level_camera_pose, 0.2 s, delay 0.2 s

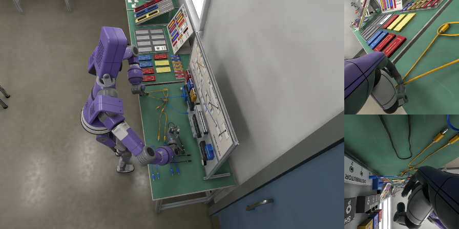R 160 1430 779, 37 -39 84, -43 73 53, 6, tips 18 32 106, 18 62 107, 6 44 74, -10 41 66. L -120 1549 1129, 0 100 0, -16 -1 -99, 0, tips 18 -38 106, 19 -52 108, 7 -45 63, -10 -43 56. Base. Camera 1576, 7 85 52, 100 -8 0
R540857445537461584457573553006t500500500i500500500m500500500r500500500 L470887532500600500484499401000t500500500i500500500m500500500r500500500 B500500500

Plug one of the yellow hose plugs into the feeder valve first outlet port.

R540857445537461584457573553007t500499500i501501500m500500501 L466883533495600501484500401000t500494497i501505497
